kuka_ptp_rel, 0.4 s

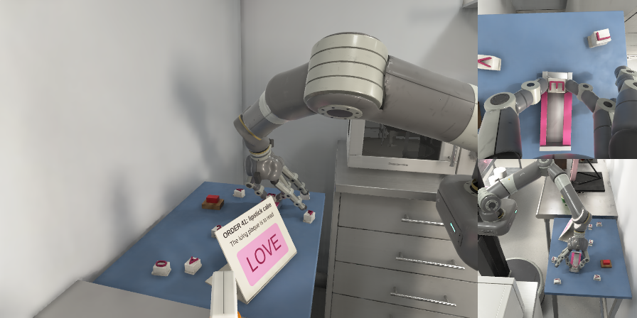R joints -41 70 -71 104 35 57 123, 578 -205 44, -6 -46 -89, -100 6 4, 28, tips 0 -28 175, 30 99 175, 0 23 178, -30 106 172. Torso joints 780. Base. Camera 340 693 454, 34 -89 -30, -93 -35 -2

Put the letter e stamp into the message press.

PTP_REL {A1 -0.20, A2 -0.59, A3 -0.60, A4 0.05, A5 -0.78, A6 0.59, A7 -0.20}
GRIP(40.0)
SET_thumb({thumb_x 0.0, thumb_y -4.7, thumb_z 0.1})
SET_index({index_x 0.0, index_y 14.1, index_z -8.8})
SET_middle({middle_x 0.0, middle_y 7.6, middle_z -0.3})
SET_ring({ring_x 0.0, ring_y 8.4, ring_z -6.8})
